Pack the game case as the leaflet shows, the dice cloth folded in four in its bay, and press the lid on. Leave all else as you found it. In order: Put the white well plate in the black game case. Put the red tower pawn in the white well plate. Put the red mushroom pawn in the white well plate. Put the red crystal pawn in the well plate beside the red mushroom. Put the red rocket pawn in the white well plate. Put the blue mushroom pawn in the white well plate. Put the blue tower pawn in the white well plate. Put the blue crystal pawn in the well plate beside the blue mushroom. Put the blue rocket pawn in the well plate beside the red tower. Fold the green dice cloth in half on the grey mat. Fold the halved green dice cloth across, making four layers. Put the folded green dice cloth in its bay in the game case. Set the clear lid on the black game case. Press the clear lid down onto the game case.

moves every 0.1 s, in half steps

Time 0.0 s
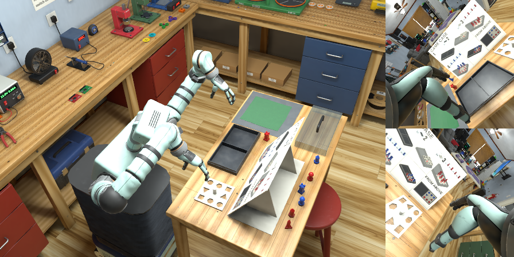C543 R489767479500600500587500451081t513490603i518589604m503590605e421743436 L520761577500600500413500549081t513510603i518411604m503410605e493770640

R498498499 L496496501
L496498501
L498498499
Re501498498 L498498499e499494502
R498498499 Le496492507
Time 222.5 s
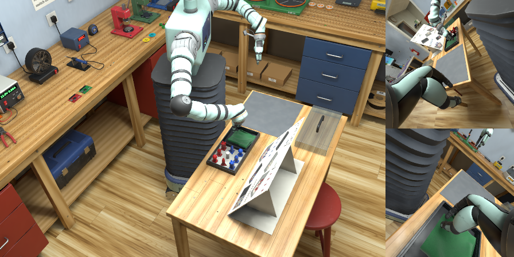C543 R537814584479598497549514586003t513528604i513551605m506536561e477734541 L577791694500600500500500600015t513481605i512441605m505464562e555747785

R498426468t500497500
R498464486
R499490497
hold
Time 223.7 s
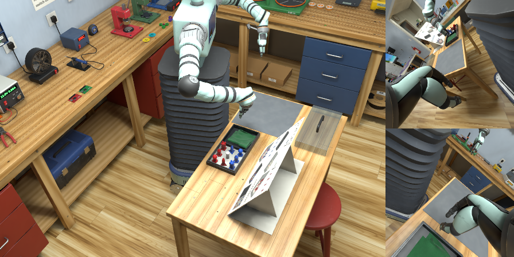C543 R547803599478597495548515587007t513525604i513554605m506536563e485726555 L585792714499600499498501600015t513481605i512441605m505464562e559747802

hold
hold
hold
hold
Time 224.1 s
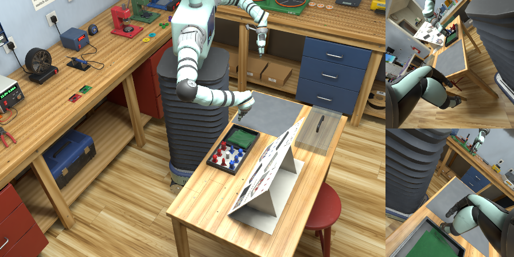C543 R545805594479598497548513587007t513525604i513554605m506536563e485726555 L583790709500600501498499600015t513481605i512441605m505464562e559747802

hold
hold
hold
hold
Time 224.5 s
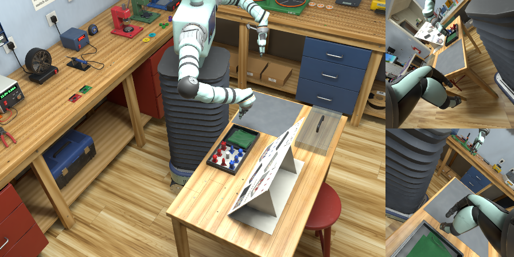C543 R546804597478598496548514587007t513525604i513554605m506536563e485726555 L584791712500600500498500600015t513481605i512441605m505464562e559747802

hold
Rt500496501i500504501m499500503
Rt500485502i500514502m499502515
Rt500477502i501526502m498519535
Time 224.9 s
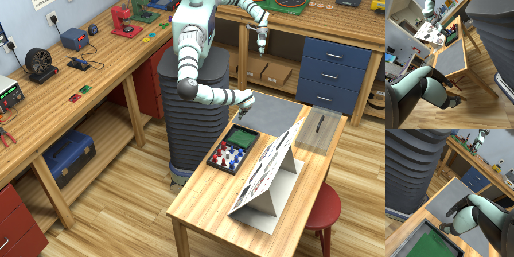C543 R545804595478598497548513587014t512521605i513558606m505536568e485726555 L584791711500600500498500600015t513481605i512441605m505464562e559747802

Rt500470498i502525500m498546538
Rt500477497i504519498m499545526
Ri504512497m500532508
Rm500516500
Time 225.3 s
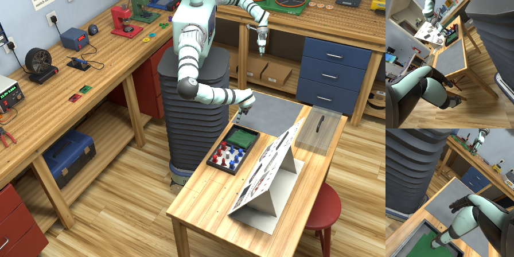C543 R545804596478598497548514587078t512492604i517585605m503580606e485726555 L584791711500600500498500600015t513481605i512441605m505464562e559747802

Rm500509499
hold
hold
R524496497501508498500t500506501i500497501m500497500
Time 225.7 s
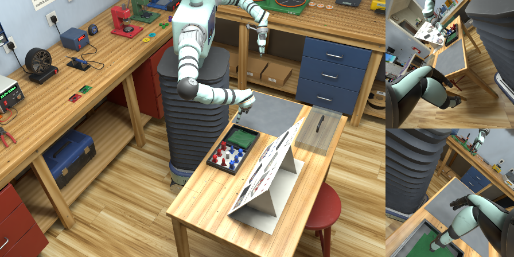C543 R545804596478598497548514587081t512490603i518589604m503589605e485726555 L584791711500600500498500600015t513481605i512441605m505464562e559747802

R552494491502518496500t500512501i500492501m500490500
R579490488504532493500t500515501i500489501m500487500
R597488484504544488500t500512500i500488500m500487500
R606488484503552486500t500511500i500489500m500488500
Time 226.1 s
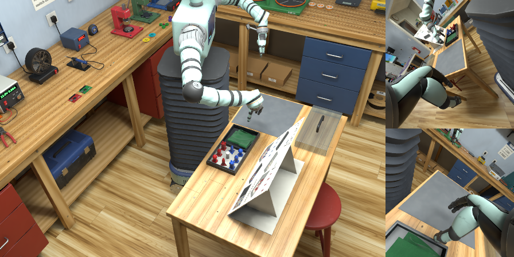C543 R562803593483598504567509574060t513504605i518578605m503577605e491732556 L584791711500600500498500600015t513481605i512441605m505464562e559747802

R608488485501558485500t500512500i500489500m500488500
R603488485500560484500t500506500i500488500m500488500
R601488486500560482500t500505500i500490500m500495500
R599488485498562483500t500503500i500495500m500495500
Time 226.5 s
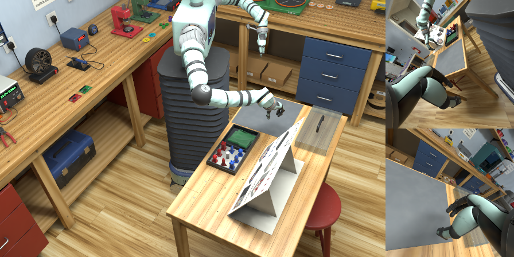C543 R586802590496599510593500537037t513514605i518564605m503563605e500737558 L584791711500600500498500600015t513481605i512441605m505464562e559747802

R599488485495562484500t500503500i500497500
R602488487493562483500t500500499m501500500
R604488487491562484500t500504499i500495499m500499500
R607488487490560485500t500502500i500499500
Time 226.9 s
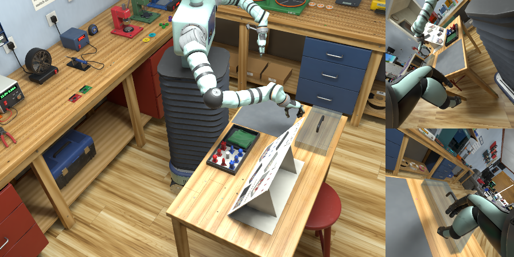C543 R607800588508599506600492498033t513516604i518561605m504562605e513747564 L584791711500600500498500600015t513481605i512441605m505464562e559747802

R607488487490556485500t500504500i500497500
R599488489489548487500t501508499i500496499m500497499
R584490491489540492500t500499500i500501500m500499500
R564492491492528494500t500498500m500500501
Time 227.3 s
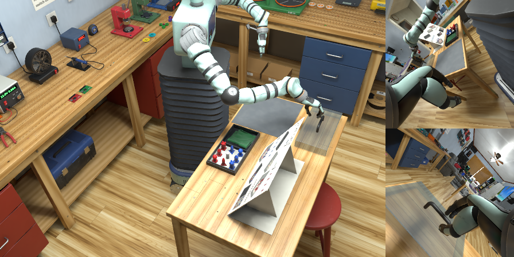C543 R632798585517598494589482458023t513522604i518557605m503559605e532755578 L584791711500600500498500600015t513481605i512441605m505464562e559747802

R541492495496516495500m500501501
R520494497496508498500
R504496500496504498500i500501500
R498496499
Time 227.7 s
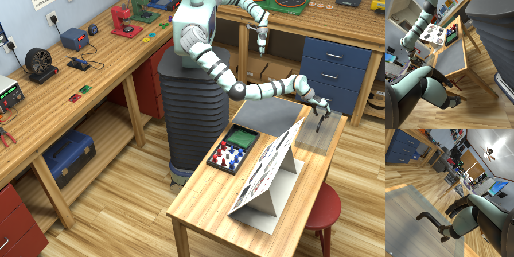C543 R639798584518598490585480451029t513519604i518560605m503560606e538755584 L584791711500600500498500600015t513481605i512441605m505464562e559747802

hold
hold
hold
R498516499500502500500
R499534497
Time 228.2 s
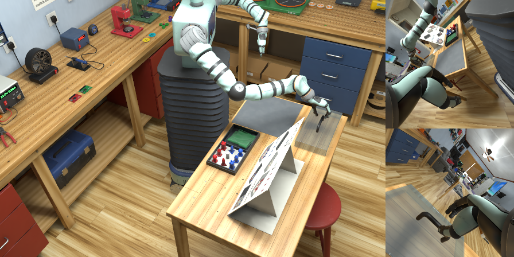C543 R639798584518598490585479451029t513519604i518561605m503560606e538756584 L584791711500600500498500600015t513481605i512441605m505464562e559747802

R502534496500502500500
R502526496
R501514498
hold
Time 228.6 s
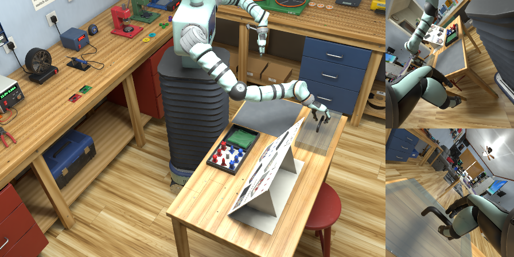C543 R640806583518598490584479450029t513519604i518561605m503560606e539757587 L584791711500600500498500600015t513481605i512441605m505464562e559747802

hold
hold
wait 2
R496498500
hold
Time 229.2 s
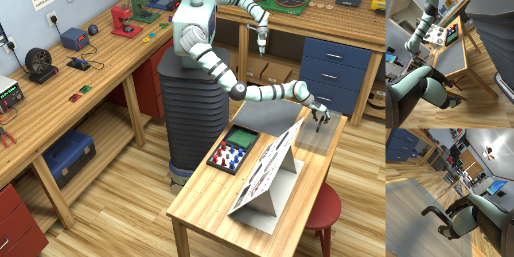C543 R639806583518598489584479450029t513519604i518561605m503560606e539757587 L584791711500600500498500600015t513481605i512441605m505464562e559747802

hold
R498496499
hold
Rt500502500i500497500m500497499
Rt500504500i500495500m500494499
Rm500495500
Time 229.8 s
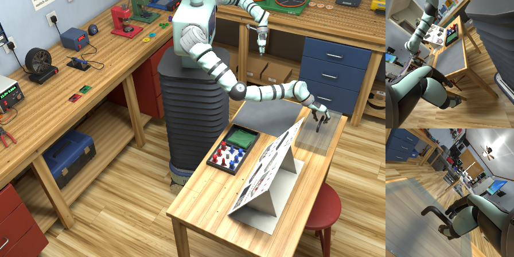C543 R639806583518598490584479450024t513521604i518557605m503557605e539757587 L584791711500600500498500600015t513481605i512441605m505464562e559747802

Rt500504500i500495500m500496500
Ri500495500m500496500
Rt500503500i500495500m500495500
Rt500503500i500495500m500495500
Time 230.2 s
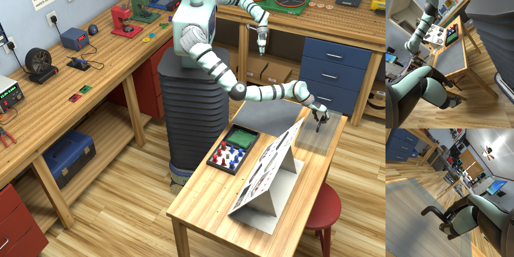C543 R639806583518598490584479450015t513524604i518552605m503552605e539757587 L584791711500600500498500600015t513481605i512441605m505464562e559747802

Rt500503500i500495500m500495500
Rt500503500i500495500m500499500
Rt500504501i500500499m500501500
Ri500501500m500501500
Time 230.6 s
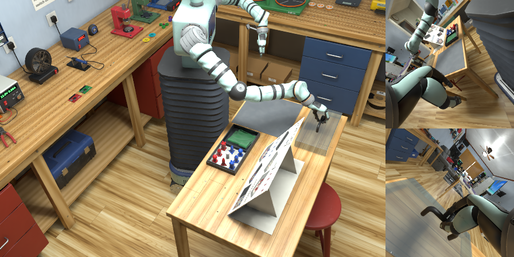C543 R639806583518598490584479450010t513527605i518550605m503551605e539757587 L584791711500600500498500600015t513481605i512441605m505464562e559747802

Rt500501500i500497500m500499500
Rt500503498i499493499m500497499
Rt501507497i499490497m500495498
R496494500t501510496i499490496
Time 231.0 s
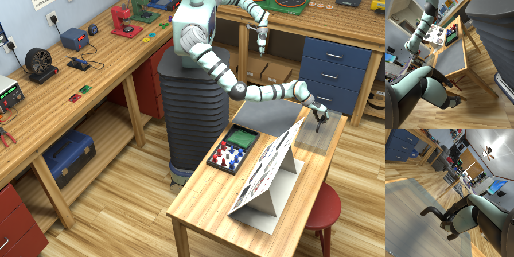C543 R639806583518598490584479450008t513528604i517548606m503549605e539757587 L584791711500600500498500600015t513481605i512441605m505464562e559747802

R489474503
R480450512t501511497
R454434527
R426428542e450504462
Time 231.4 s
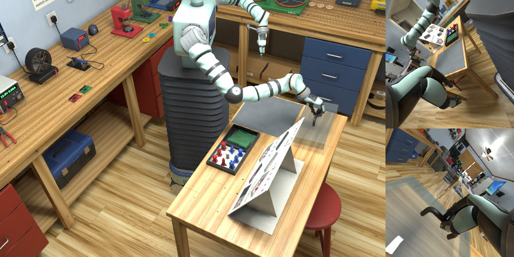C543 R634798586518598490584479450007t513528604i517547605m503548605e534758582 L584791711500600500498500600015t513481605i512441605m505464562e559747802

R410430550e446506465
R406434552e451510474
R406438549e456510481
R404442544e458508485
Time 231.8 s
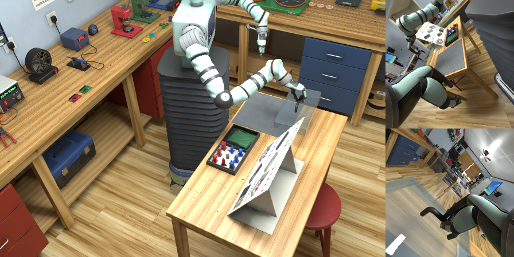C543 R611782597519598490584478450007t513528604i517547605m503548605e522760575 L584791711500600500498500600015t513481605i512441605m505464562e559747802

R399444532e453506482
R392446515e444500477
R389454491e429488467
R390464469e411472459
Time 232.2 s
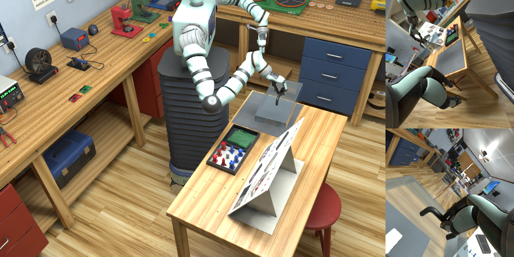C543 R588772598519598490584478450007t513528604i517547605m503548605e508759569 L584791711500600500498500600015t513481605i512441605m505464562e559747802

R398476445501502503500e388456454
R405486427
R407494423
R406500425
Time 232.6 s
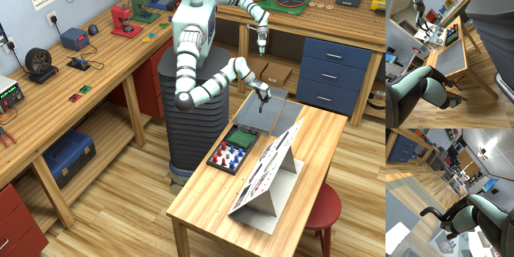C543 R567770582518598490584480449007t512528604i517547605m503548605e480747561 L584791711500600500498500600015t513481605i512441605m505464562e559747802

R406508430e355466525
R403516435
R401524438
R404532442
